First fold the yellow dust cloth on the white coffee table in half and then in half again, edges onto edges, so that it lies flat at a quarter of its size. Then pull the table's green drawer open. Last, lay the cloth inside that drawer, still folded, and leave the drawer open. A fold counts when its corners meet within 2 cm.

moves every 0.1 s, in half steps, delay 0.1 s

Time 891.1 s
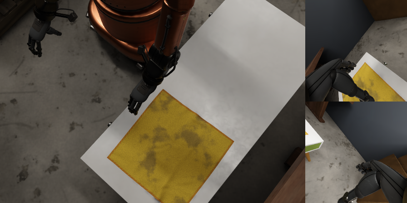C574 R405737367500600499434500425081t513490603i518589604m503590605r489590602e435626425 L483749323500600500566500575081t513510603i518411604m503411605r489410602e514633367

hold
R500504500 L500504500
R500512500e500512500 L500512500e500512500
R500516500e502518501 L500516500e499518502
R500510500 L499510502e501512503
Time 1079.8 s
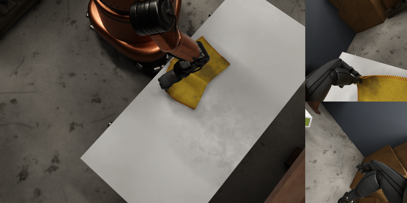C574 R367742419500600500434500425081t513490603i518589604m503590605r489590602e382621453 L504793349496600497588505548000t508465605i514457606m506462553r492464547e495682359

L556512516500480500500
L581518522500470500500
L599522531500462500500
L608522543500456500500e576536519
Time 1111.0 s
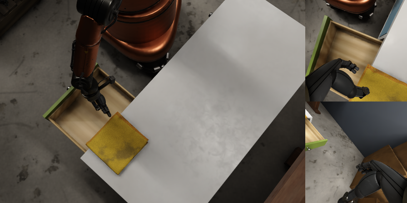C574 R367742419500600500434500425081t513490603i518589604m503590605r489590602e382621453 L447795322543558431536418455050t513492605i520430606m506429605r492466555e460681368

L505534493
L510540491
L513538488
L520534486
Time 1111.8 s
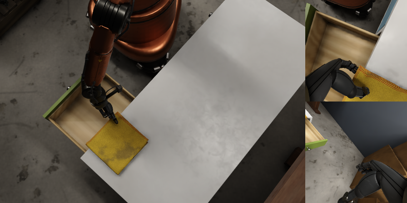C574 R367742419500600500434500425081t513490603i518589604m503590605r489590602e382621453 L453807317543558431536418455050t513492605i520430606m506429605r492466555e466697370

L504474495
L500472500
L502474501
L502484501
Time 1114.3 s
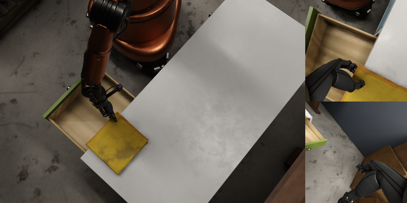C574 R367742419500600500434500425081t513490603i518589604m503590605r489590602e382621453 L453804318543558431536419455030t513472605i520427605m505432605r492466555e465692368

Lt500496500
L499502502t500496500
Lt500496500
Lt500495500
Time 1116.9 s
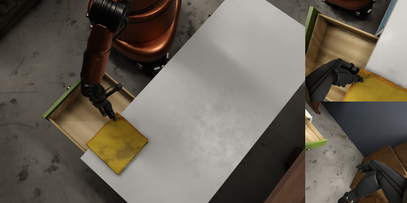C574 R367742419500600500434500425081t513490603i518589604m503590605r489590602e382621453 L452804318543558431536419455001t513464606i520450606m505452607r492466553e465692369

L501486498505500504500r500500499
L500480500505500504500
L500480500502500505500
L499488502503500503500t501486495i499506498m499507496
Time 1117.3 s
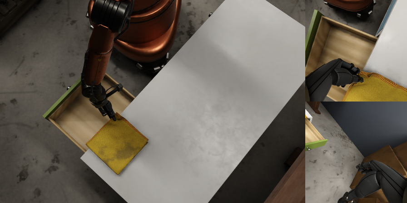C574 R367742419500600500434500425081t513490603i518589604m503590605r489590602e382621453 L452801318541561432539421453001t513464606i520451606m505451607r492466552e467688366

Lt501485495m499508496r500499498
Lt501484495r500500498
Lr500500498
Lr500500498
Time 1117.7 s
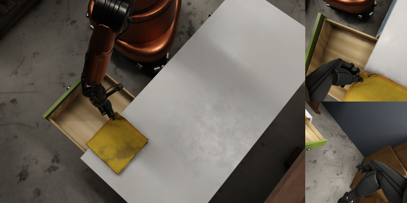C574 R367742419500600500434500425081t513490603i518589604m503590605r489590602e382621453 L452800318541562433539422452000t512464605i521451606m505451606r492465550e468687366

Lr500499498
L500500500r500499498
L496500505501500503500
L485502518504498506500r500499499
L476504532507496511500
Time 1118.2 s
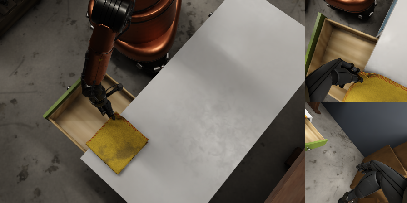C574 R367742419500600500434500425081t513490603i518589604m503590605r489590602e382621453 L452801319541563433540422451000t512464605i521451606m505451607r492465548e468687366

L468506544510496514500
L462506548511498517500
L462510548511496517500
L464514549512494519500
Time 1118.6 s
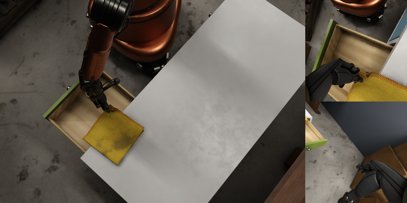C574 R367742419500600500434500425081t513490603i518589604m503590605r489590602e382621453 L444802329535572440550431447000t512464605i521451606m505451607r492464547e467685366

L464518549514492522500
L467520546515490522500
L468524544515488522500
L470530542515488522500
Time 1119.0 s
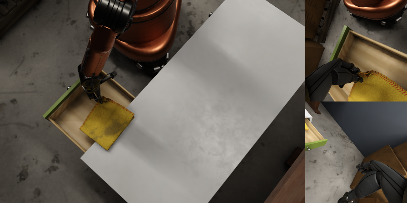C574 R367742419501600500434500425081t513490603i518589604m503590605r489590602e382621453 L436806338527581449562444444000t512464605i521451606m505451607r492464547e470688365

L471536539517490525500
L477540534516492527500
L483546530515492529500i498507498
L485548524515494529500t502482493i498508497m500510495
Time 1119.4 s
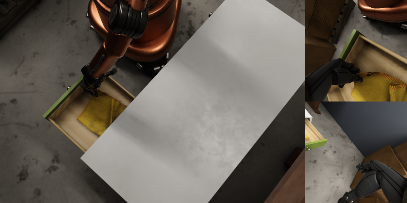C574 R367742419501600500434500425081t513490603i518589604m503590605r489590602e382621453 L429816348513592462576467444000t512463605i521451606m505451607r492464547e483704368

L491544518512496526500t502480492i498509497m500511495
L496532511509498518500t503478491i498510496m500512494
L498516506
L501504503499500502500t502485495i499506498m499508496
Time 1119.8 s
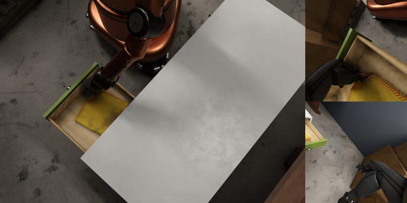C574 R367742419500600500434500425081t513490603i518589604m503590605r489590602e382621453 L427824352500596470582483445000t512463605i520451606m506451607r492464547e489718375

hold
L500500500499500502500
hold
hold
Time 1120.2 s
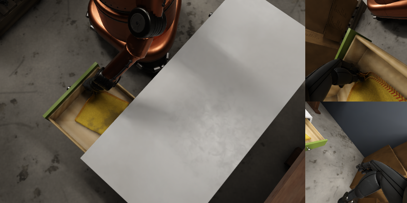C574 R367742419500600500434500425081t513490603i518589604m503590605r489590602e382621453 L427824352498595470582484445000t512463605i521451606m506451607r492464547e490719376

hold
L502498501505500504500t501487496
L503498499507500511500t501495498i499502499m500503498r500501502
L503498499509500516500t500507499i499497499m500497498r500503506
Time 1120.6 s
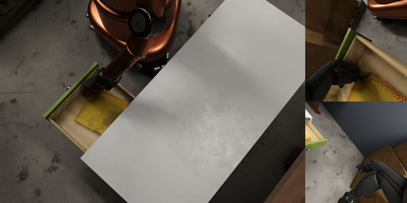C574 R367742419501600500434500425081t513490603i518589604m503590605r489590602e382621453 L427824352496596472582487445000t512463605i521451606m506451607r492464547e492721377

L502494501510500519500t500513499i499494500m500495499r500501506
L499486502509500518500t500514499i500494500m500494499r500501505
L497474501506500513500t500509499m500496500r500500503
L498456499499500502500t500503500i500499500m500499500
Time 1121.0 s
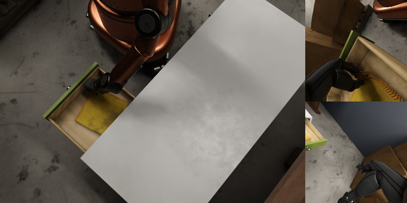C574 R367742419501600500434500425081t513490603i518589604m503590605r489590602e382621453 L426822352483596479583502444017t512475604i520445605m506445605r492466554e496724379

L499444497495502490500r500500501
L499438497492502480500
L497438497490504475500e473396438
L498444495487504472500e440388447
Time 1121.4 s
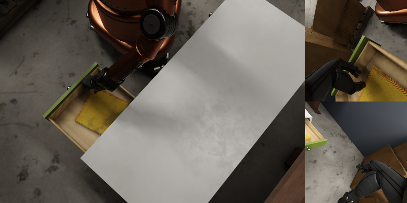C574 R367742419500600500434500425081t513490603i518589604m503590605r489590602e382621453 L426810352492596474582491443019t512477605i520445605m506445605r492466555e497705367

L498452493484504469500e410386462
L497454490484504467500
L496454488484502467500
L496456488484502469500
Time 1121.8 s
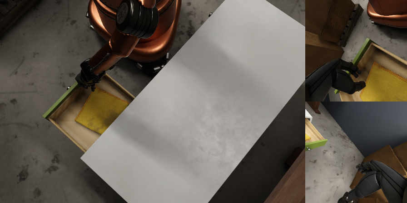C574 R367742419500600500434500425081t513490603i518589604m503590605r489590602e383621453 L427801350511593464576469443019t512477605i520445605m506445605r492466555e481687362

L496458488482504468500
L497460490484504467500
L497460490485502469500
L497466490486502474500
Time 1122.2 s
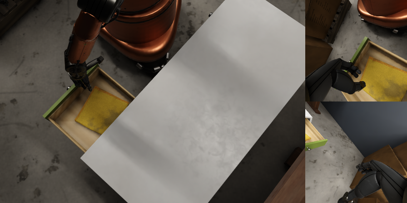C574 R367742419500600500434500425081t513490603i518589604m503590605r489590602e383621453 L427791347531582452564445446019t512477605i520445605m506445605r492466555e461672367

L498474495488502479500
L499486497
L500496500
hold
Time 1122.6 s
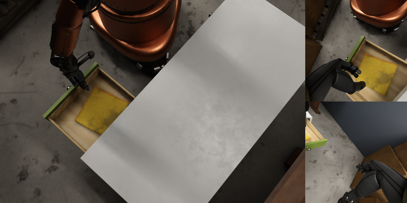C574 R367742419501600500434500425081t513490603i518589604m503590605r489590602e383621453 L427785345542573446554432451019t512477605i520445605m506445605r492466555e452667372

hold
hold
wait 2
L499500502
hold
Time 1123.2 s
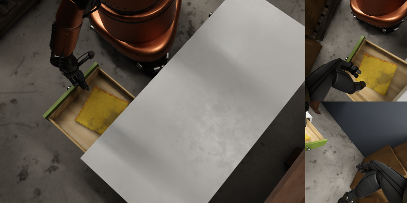C574 R367742419500600500434500425081t513490603i518589604m503590605r489590602e383621453 L427785345542573446554432451019t512477605i520445605m506445605r492466555e452667372

hold
hold
L507476509503494503500t500512500i500489500m500488500
L515450518506486508500t500524500i500477500m500476500
L519432524507478511500t500532498i500471499m500469500
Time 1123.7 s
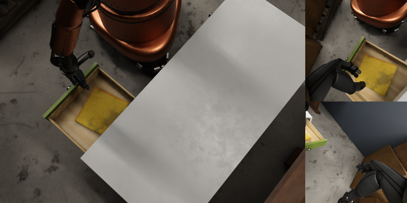C574 R367742419501600500434500425081t513490603i518589604m503590605r489590602e383621453 L427784346542574447556433451024t512479605i520442606m506442605r492466555e453665371

L522424527509474512500m500477500
L524418528509474512500i500490499
L524418528511474512500i500495499
L522424527511476512500t500501500
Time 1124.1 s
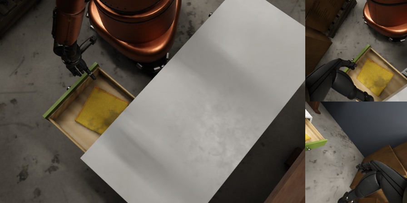C574 R367742419501600500434500425081t513490603i518589604m503590605r489590602e383621453 L432767352544580459570441459081t512509603i520413605m506411606r492466555e459647371

L521430524509478512500
L516442521507480509500
L514456515506484506500
L509476510503492503500
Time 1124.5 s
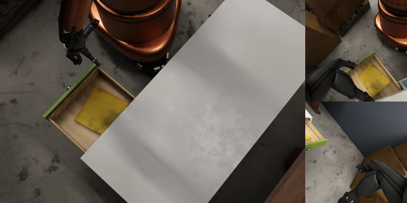C574 R367742419501600500434500425081t513490603i518589604m503590605r489590602e383621453 L437751359542587473582451469081t512510603i520411604m506411606r492466555e472630373

L503492503
hold
hold
hold
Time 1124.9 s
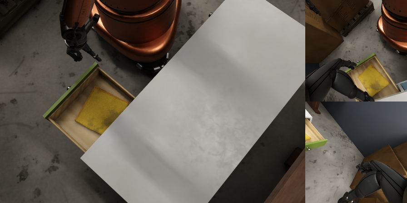C574 R367742419501600500434500425081t513490603i518589604m503590605r489590602e383621453 L437749359542587475583452471081t512510603i520411604m506411606r492466555e472629373

hold
hold
hold
hold
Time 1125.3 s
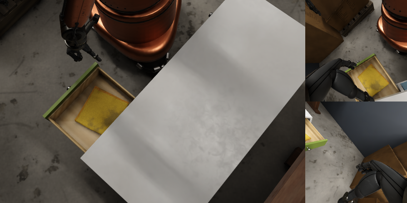C574 R367742419500600500434500425081t513490603i518589604m503590605r489590602e383621453 L437749359542587475583452470081t512510603i520411604m506411606r492466555e472629373

hold
hold
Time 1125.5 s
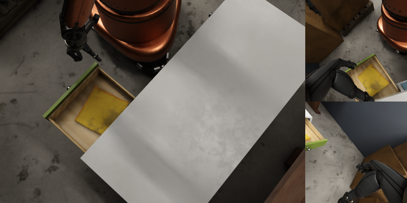C574 R367742419500600500434500425081t513490603i518589604m503590605r489590602e383621453 L437749359542587475583452470081t512510603i520411604m506411606r492466555e472629373

hold
hold
hold
hold
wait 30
done
